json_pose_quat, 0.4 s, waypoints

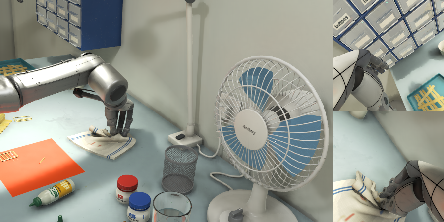R 734 -482 22, 2 2 -100, 79 61 2, 0, tips 17 38 135, 27 53 135, 9 55 136, -11 51 132. L 647 189 270, 0 0 -100, -100 0 0, 104, tips 9 10 133, 25 -112 135, 7 -113 135, -11 -113 131. Camera 175 -1361 618, 58 68 -44, 79 -61 9
{"right": {"position": [0.734, -0.482, 0.022], "rotation": [0.003, 0.439, 0.898, 0.012], "gripper": 0.000, "thumb": [0.017, 0.038, 0.135], "index": [0.027, 0.053, 0.135], "middle": [0.009, 0.055, 0.136], "ring": [-0.011, 0.051, 0.132]}, "left": {"position": [0.647, 0.189, 0.270], "rotation": [0.000, 0.707, -0.707, -0.001], "gripper": 0.104, "thumb": [0.009, 0.010, 0.133], "index": [0.025, -0.112, 0.135], "middle": [0.007, -0.113, 0.135], "ring": [-0.011, -0.113, 0.131]}}

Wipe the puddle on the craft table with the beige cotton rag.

{"right": {"position": [0.735, -0.468, 0.021], "thumb": [0.021, 0.078, 0.116], "index": [0.018, 0.031, 0.124], "middle": [0.005, 0.041, 0.128]}}
